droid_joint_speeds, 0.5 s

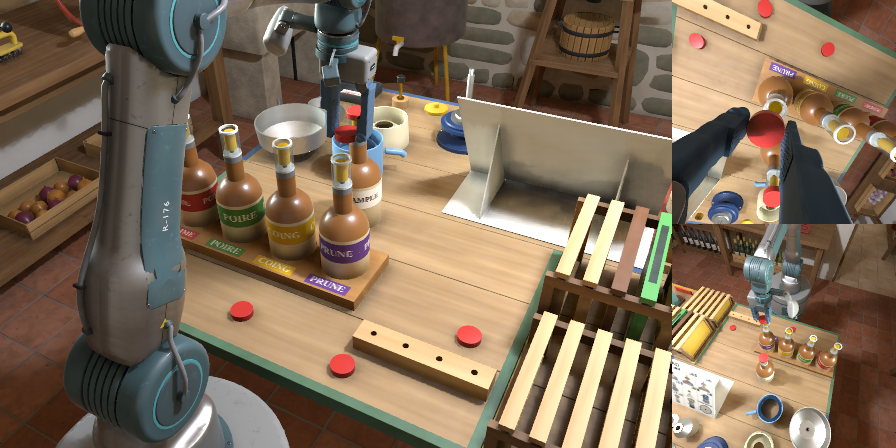R joints 24 16 90 4 74 -5, 514 -199 317, 2 7 -100, 35 93 7, 41. Torso joints 89. Base. Camera -410 -293 829, 79 9 -61, 8 -100 -4

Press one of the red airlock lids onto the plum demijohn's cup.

[-0.02, 0.02, 0.01, 0.01, -0.03, 0.03, 0.65, 0.000, 0.000, 0.000, 0.000]
